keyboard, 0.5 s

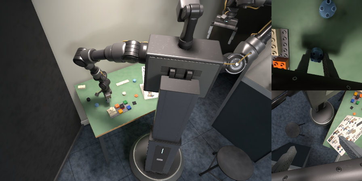R 492 596 914, -10 98 -19, -89 0 45, 110. L -231 1250 967, 0 100 0, -41 0 91, 30. Base. Camera 2022, 1 76 65, 100 -1 0

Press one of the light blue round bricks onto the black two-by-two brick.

L> d66 r51 s38 q3 x30
